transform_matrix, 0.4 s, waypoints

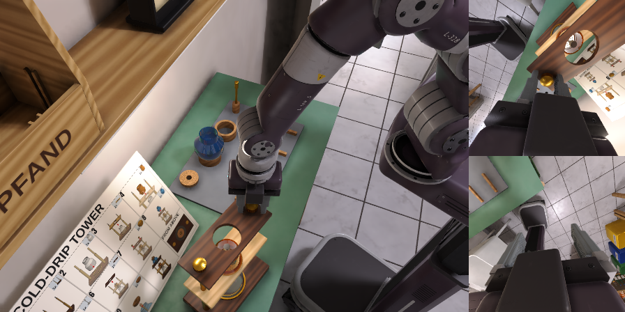R 336 -241 334, 0 0 -100, 0 -100 0, 94. L 262 438 301, 0 0 -100, 76 65 0, 35. Base. Camera 35 754 959, 41 -46 -79, -74 -67 1
right matrix: 1.000 0.000 -0.002 0.336 0.000 -1.000 0.000 -0.241 -0.002 0.000 -1.000 0.334; gripper: 0.094
left matrix: -0.648 0.762 -0.005 0.262 0.762 0.648 0.001 0.438 0.003 -0.003 -1.000 0.301; gripper: 0.035
base: 0.000 0.000 0.000

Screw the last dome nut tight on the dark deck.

right matrix: 1.000 0.000 -0.001 0.336 0.000 -1.000 0.001 -0.241 -0.001 -0.001 -1.000 0.333
left matrix: -1.000 -0.005 -0.005 0.262 -0.005 1.000 -0.006 0.439 0.005 -0.006 -1.000 0.300
